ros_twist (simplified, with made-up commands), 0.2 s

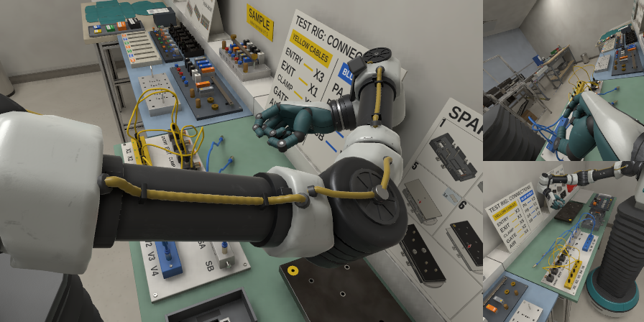R 342 -424 1110, -51 76 -41, 83 55 -3, 8, tips 18 30 106, 17 64 108, 7 43 74, -10 40 66, -22 39 60. Base. Camera -156 -377 1480, 77 -1 -64, -2 -100 0

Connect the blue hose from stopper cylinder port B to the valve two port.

twist: {linear: {x: 0.004, y: 0.002, z: 0.000}, angular: {x: 0.00, y: 0.00, z: 0.00}}
gripper: {position: 0.009}
thumb: {thumb_x: 0.000, thumb_y: 0.000, thumb_z: 0.000}
index: {index_x: 0.000, index_y: 0.000, index_z: 0.000}
middle: {middle_x: 0.000, middle_y: 0.000, middle_z: 0.000}
ring: {ring_x: 0.000, ring_y: 0.000, ring_z: 0.000}
little: {little_x: 0.000, little_y: 0.000, little_z: 0.000}
cmd_vel: {linear: {x: 0.098, y: 0.117}, angular: {z: -0.19}}
